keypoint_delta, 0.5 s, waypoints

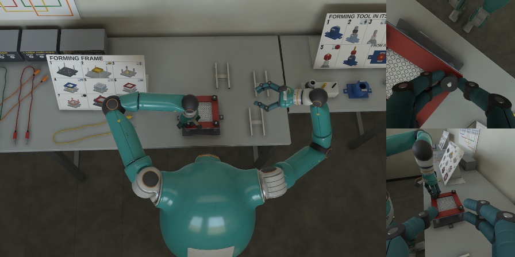R 327 1463 647, -87 45 20, 20 -4 98, 40, tips 0 -29 146, 12 28 146, -12 28 146. L 46 1680 605, 0 100 0, -82 0 -58, 17, tips 0 18 146, 12 -17 147, -12 -17 146. Base. Camera 1784, 4 94 33, 100 -4 0

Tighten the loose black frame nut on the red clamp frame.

R500500500501500504499500496t500500500i500499500m500500500 L500499502509500516492500482t500485494i500512496m500511496 B500500500
